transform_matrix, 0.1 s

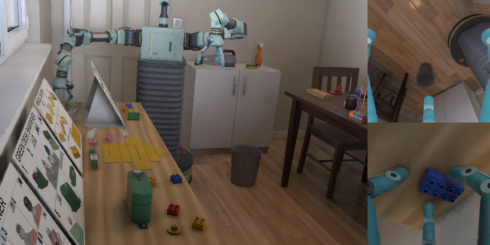R 510 -565 23, 4 -12 -99, 33 -93 12, 64, tips 0 -40 147, 35 20 147, -35 20 147. L 527 269 305, 0 0 -100, 0 -100 0, 142, tips 0 82 147, 71 -41 147, -71 -41 147. Base. Camera 2658 -70 598, -95 9 -29, 7 99 7
right matrix: 0.942 0.334 0.043 0.510 0.337 -0.934 -0.116 -0.565 0.001 0.124 -0.992 0.023; gripper: 0.064; thumb: 0.000 -0.040 0.147; index: 0.035 0.020 0.147; middle: -0.035 0.020 0.147
left matrix: 1.000 0.000 -0.002 0.527 0.000 -1.000 0.001 0.269 -0.002 -0.001 -1.000 0.305; gripper: 0.142; thumb: 0.000 0.082 0.147; index: 0.071 -0.041 0.147; middle: -0.071 -0.041 0.147
base: 0.000 0.000 0.000

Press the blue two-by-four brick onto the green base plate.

right matrix: 0.942 0.334 0.043 0.511 0.337 -0.934 -0.116 -0.566 0.002 0.123 -0.992 0.019
left matrix: 1.000 0.000 -0.001 0.527 0.000 -1.000 0.000 0.269 -0.001 0.000 -1.000 0.305
